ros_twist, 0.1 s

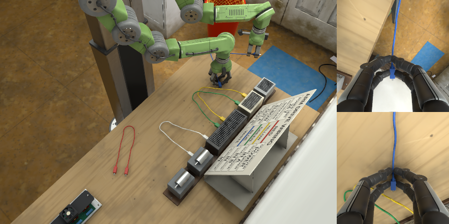R 336 189 16, 1 -1 -100, 63 77 0, 1, tips 19 -8 147, 18 9 147, -18 14 147, -18 -13 148. L 377 411 49, 2 0 -100, -44 90 -1, 0, tips 18 1 146, 18 -8 147, -18 -12 145, -18 10 145. Base. Camera 787 -652 1240, -36 38 -85, 76 65 -3

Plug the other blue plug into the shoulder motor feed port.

right_twist: {linear: {x: 0.000, y: 0.000, z: 0.000}, angular: {x: 0.00, y: 0.00, z: 0.00}}
right_gripper: {position: 0.000}
right_thumb: {thumb_x: 0.000, thumb_y: 0.016, thumb_z: 0.001}
right_index: {index_x: 0.000, index_y: -0.015, index_z: 0.002}
right_middle: {middle_x: 0.000, middle_y: 0.000, middle_z: 0.000}
right_ring: {ring_x: 0.000, ring_y: 0.000, ring_z: 0.000}
left_twist: {linear: {x: 0.000, y: 0.000, z: 0.000}, angular: {x: 0.00, y: 0.00, z: 0.00}}
left_gripper: {position: 0.000}
left_thumb: {thumb_x: 0.000, thumb_y: 0.000, thumb_z: 0.000}
left_index: {index_x: 0.000, index_y: 0.000, index_z: 0.000}
left_middle: {middle_x: 0.000, middle_y: 0.000, middle_z: 0.000}
left_ring: {ring_x: 0.000, ring_y: 0.000, ring_z: 0.000}
cmd_vel: {linear: {x: 0.000, y: 0.000}, angular: {z: 0.00}}
